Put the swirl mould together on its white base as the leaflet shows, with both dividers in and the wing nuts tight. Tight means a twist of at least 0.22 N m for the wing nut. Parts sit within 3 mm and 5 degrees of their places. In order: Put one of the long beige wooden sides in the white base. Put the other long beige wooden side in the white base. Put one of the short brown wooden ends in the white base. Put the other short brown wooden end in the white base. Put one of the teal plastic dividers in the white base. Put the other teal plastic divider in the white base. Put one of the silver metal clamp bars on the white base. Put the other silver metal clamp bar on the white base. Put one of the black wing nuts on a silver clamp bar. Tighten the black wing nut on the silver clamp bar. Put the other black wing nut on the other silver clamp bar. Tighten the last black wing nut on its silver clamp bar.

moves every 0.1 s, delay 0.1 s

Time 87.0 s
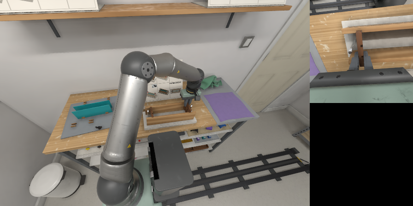C549 R553645370500600500402500482011e488547321 E400548

R500509500
R500509500
R500509500
R499506500
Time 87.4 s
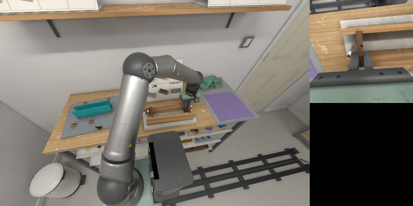C549 R553649370500600500402500482011e489549322 E400548

R499503500
R500501500
hold
hold
R500501500
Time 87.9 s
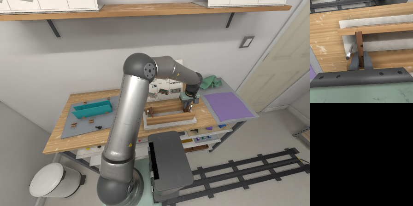C549 R553651370500600500402500482011e489550323 E400548

R500502500
R500503500
hold
R500504501
R500505501
hold
hold
R500503501
R500501501500500500519
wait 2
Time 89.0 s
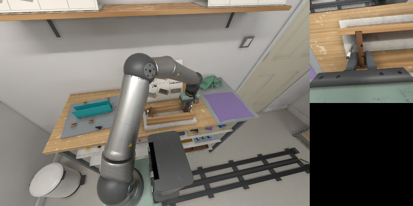C549 R553651370499600500402500482030e489550323 E400548

R500499500
hold
hold
hold
R500496500
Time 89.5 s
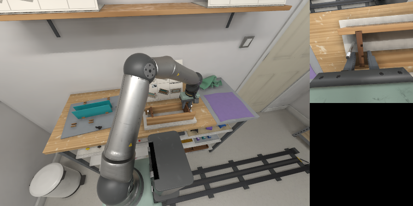C549 R553651370500600500402500482030e489550323 E400548

R500492500
R500484500
R500477501
R499469501
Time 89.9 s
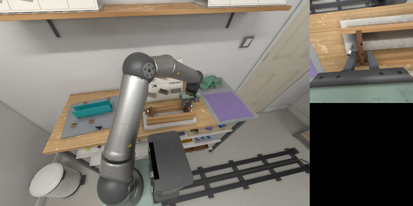C549 R553647370500600500402500482030e488548322 E400548

R495465500500499500500
R481470498500495500500
R466478496500491500500
R458489495500489500500
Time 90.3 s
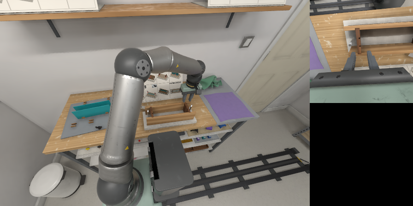C549 R549633370500600500402500479030e484542316 E400548

R458496495500489500500
R464499497499491500500
R472500498500493500500
R482501498500495500500
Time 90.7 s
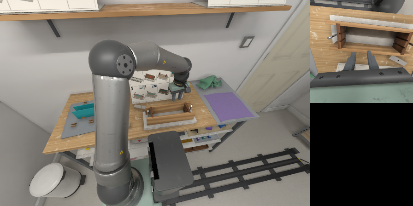C549 R533630368500600501406500465030e475535307 E400548

R489500499500497500500
hold
R498500500
hold
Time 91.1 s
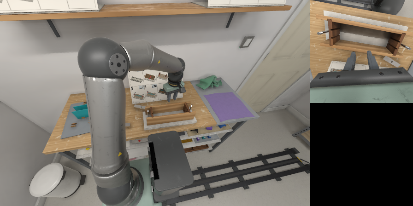C549 R526630368500600501409501459030e473533304 E400548

hold
R496500500500498500500
R490500500500496500500
R483500499500494500500
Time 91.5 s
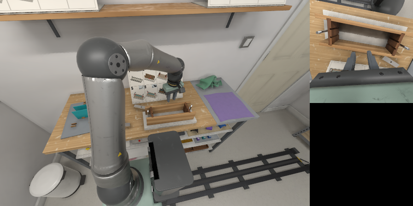C549 R524630368500600501410500457030e473533303 E400548

R477500499500492500500
R469499500500490500500
R463500500499488500500
R456500499500486500500
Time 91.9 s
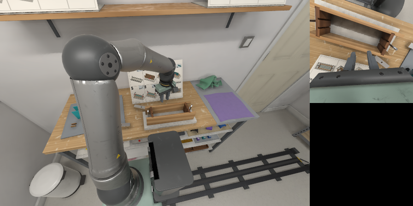C549 R515630367500600501415501447030e470531299 E400548

R451499499500484500500
R449499499500484501500
R449500500500484501500
R449500499500484500500
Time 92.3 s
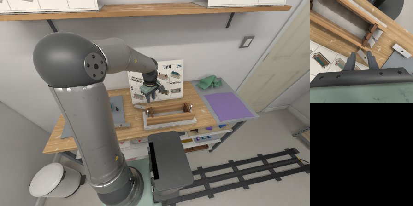C549 R491630367500600501432500427030e466528292 E400548

R449500498500483500500
R448500498500483500500
R449500499500484500500
R450500501499484500500
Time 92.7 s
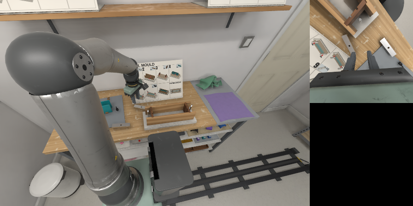C549 R471630366500600501451501413030e462527287 E400548

R450501503499484501500
R449501501500483501500
R448500498500483500500
R448500498500484500500
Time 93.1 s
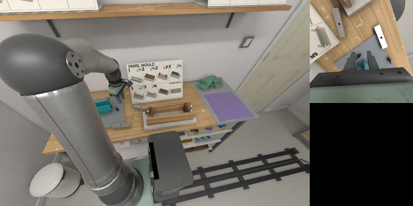C549 R448630366500600500474500403030e457527287 E400548

R449501499500484501500
R449501500500484501500
R450501501500484500500
R451502502500483500500
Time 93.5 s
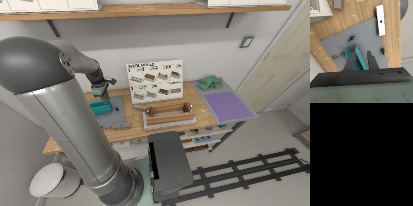C549 R422630365500600500502500400030e450529290 E400548

R453504502500484500500
R461517501500487501500
R471530501501490501500
R484535501
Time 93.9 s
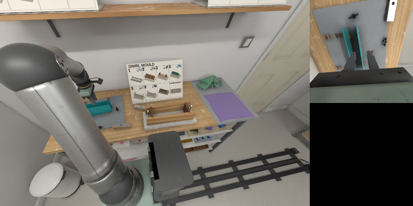C549 R405634366500600499523499403030e442533295 E400548

R494535500500498500500
R499531500
R501524500
R501516500
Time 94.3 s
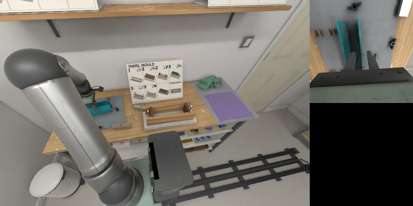C549 R400650366500600500528500404030e436538301 E400548

R500510501
R500505501
hold
hold
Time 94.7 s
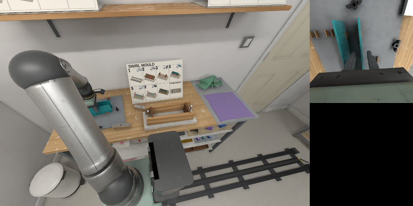C549 R400654366500600500528500404030e435540303 E400548

hold
R499500501500501500492
R499500501500501500470
hold
hold
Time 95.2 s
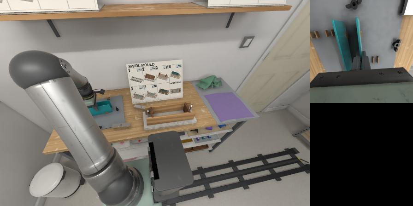C549 R400654366500600500527500404003e435540303 E400548

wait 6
R500499500
R500498500
R500497500
R500496500
R500494500
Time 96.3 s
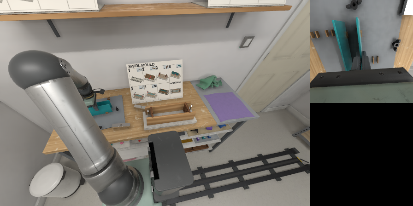C549 R400653366500600500527500404004e435540303 E400548

R500494500
R500494500
R500494500
R500494500
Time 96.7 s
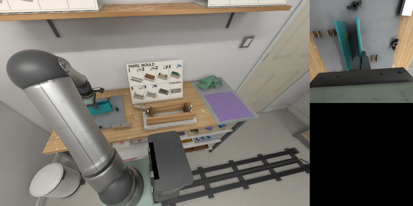C549 R400651366500600500527500404004e435539302 E400548

R500496500
hold
hold
R500497500
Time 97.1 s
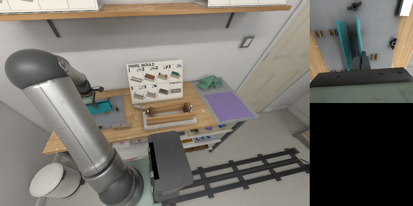C549 R400649366500600500527500404004e436538302 E400548

R500494500
R500489500
R500485500
R500479500
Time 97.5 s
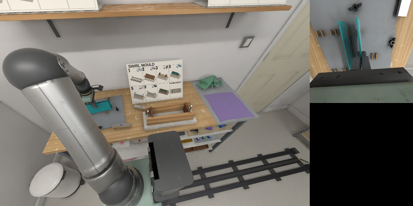C549 R400646366500600500527500404004e437538301 E400548

R499474500
R499470500
R501466499
R505462499
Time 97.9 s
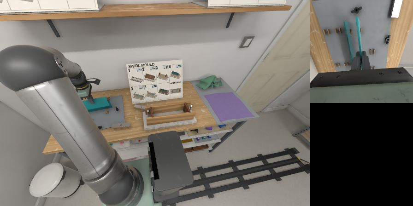C549 R400634366500600500527500404004e440535297 E400548

R511461499
R523469500
R535479499500501500500
R543489500
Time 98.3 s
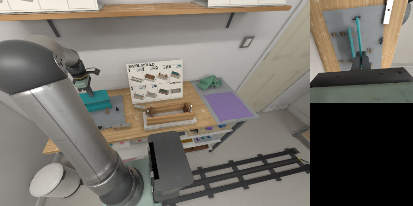C549 R408619366500600500527500404004e446530291 E400548

R546496500500501500500
R547500500
R546500499500501500500
R546500499500502500500
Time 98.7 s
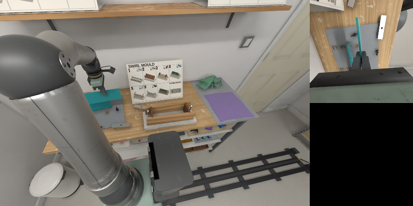C549 R428617366499600500526500403004e454527286 E400548

R546500499
R546500498
R546499498500501500500
R546499498500502500500
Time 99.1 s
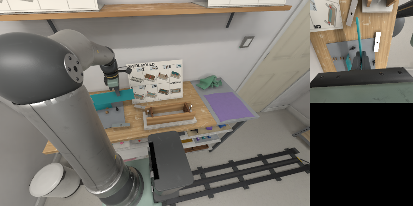C549 R449617366499600500524500403004e460526282 E400548

R545499499
R544500500499501499500
R544499500
R544499499500501500500
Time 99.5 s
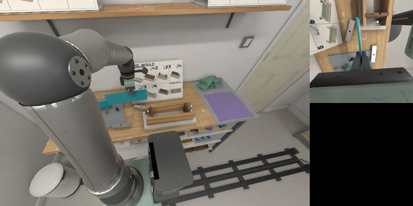C549 R467617366500600500522500402004e464525281 E400548

R545499499500502500500
R546499499
R546499499500501500500
R546499498
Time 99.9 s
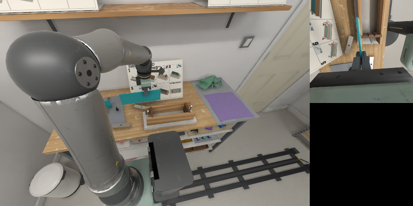C549 R489617365499600499520500402004e467526283 E400548

R545500498500501500500
R545501499500502500500e511503511
R546500499
R546500500500501499500
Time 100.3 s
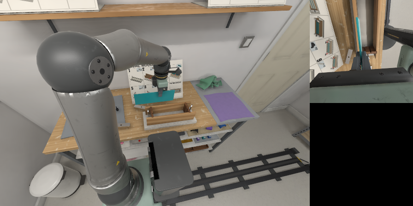C549 R510617365499600500518500402004e470527288 E400548

R543501501
R539503500501501500500
R532507499
R518515499500501500500
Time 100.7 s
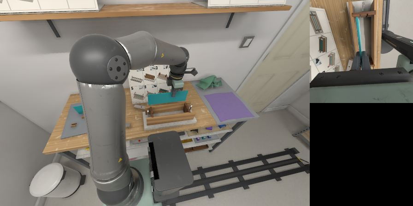C549 R527617365499600500517500401004e476530296 E400548

R506521500
R501520500
R500517500
R499512500
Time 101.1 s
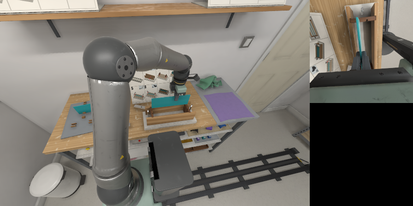C549 R532625365499600500516500401004e478532300 E400548

R499506500
R500502500
hold
hold
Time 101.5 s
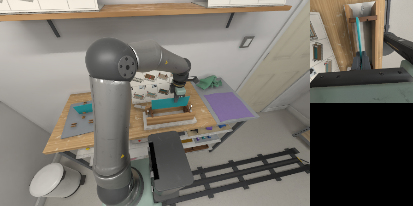C549 R532629365499600500516500401004e478533302 E400548

hold
R500500500
hold
R500502500
R500503500
R500503500
R500502500
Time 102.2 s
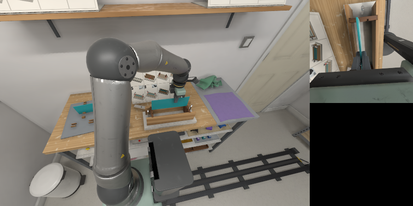C549 R532630365499600500516500401004e478533302 E400548

R500502500
R500503500
R500503500
R500502500
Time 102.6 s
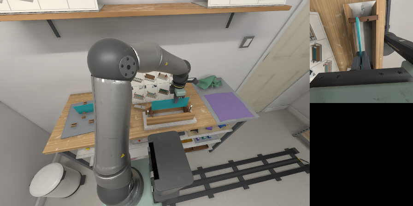C549 R532631365499600500516500401004e479533303 E400548

R500501500
R500501500
hold
hold
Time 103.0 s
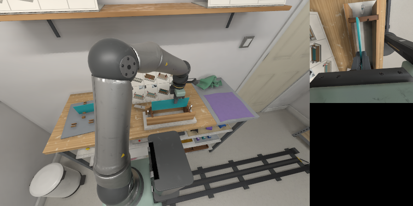C549 R532632365499600500516500401004e479534303 E400548

hold
R500501500
R500503500
R500507500
R500509500
R500509500
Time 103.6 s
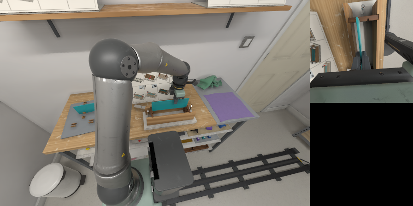C549 R532633365499600500516500401004e479534304 E400548

R500509500
R500509500
R500508500
R500506500
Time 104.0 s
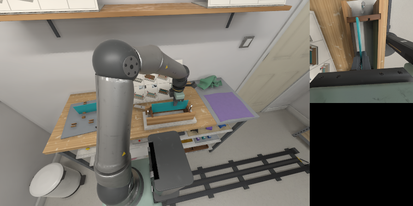C549 R532638365499600500516500401004e479535306 E400548

R500504500
R500502500
hold
hold
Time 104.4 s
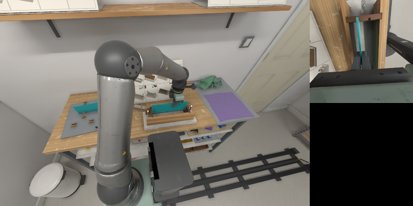C549 R532640365499600500516500401004e480536307 E400548

R499501500
R499503500
R499505500
R500507500
R500508500
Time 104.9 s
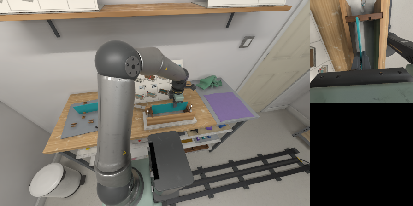C549 R531641365499600500516500401004e480536307 E400548

R500509500
R500509500
R500509501
R500508501
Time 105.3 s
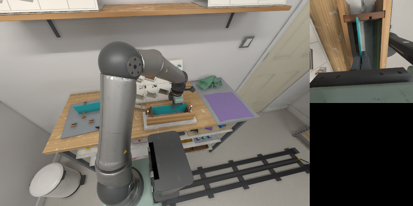C549 R531645365499600500516500401004e480537309 E400548

R500507501
R500505500
R500504500
hold
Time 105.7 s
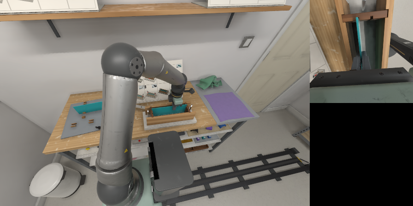C549 R531649365499600500516500401004e481538311 E400548

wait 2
R500500500
R500501500
R500502500
R500503500
R500503500500500500500
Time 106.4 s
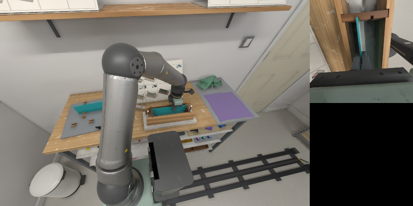C549 R532649365500600500516500401004e481538311 E400548

hold
hold
R500502499
R500501499500500500514
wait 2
R500500500
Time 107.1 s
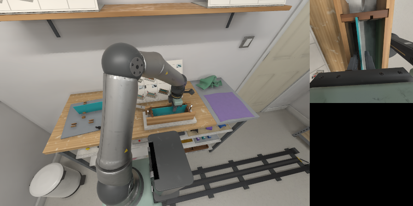C549 R532650365500600500516500401018e481538311 E400548

hold
hold
hold
R500496500
R500492500
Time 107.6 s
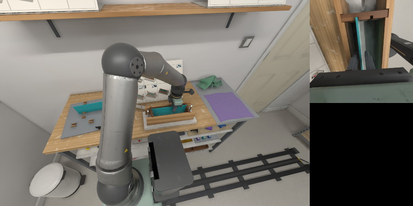C549 R532650365500600500516500401018e481538311 E400548

R500485501
R500479501
R499473500
R496469500
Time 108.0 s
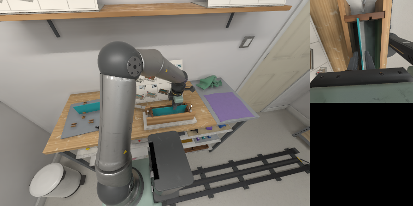C549 R532643365500600500516500401018e480536308 E400548

R483470502
R469476504500499500500
R459487504
R453496503499499500503
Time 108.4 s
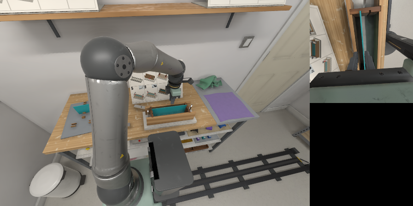C549 R526632366500600500517500401018e475532300 E400548

R451499504
R451500504500499501500
R451501505500498501500
R450501506
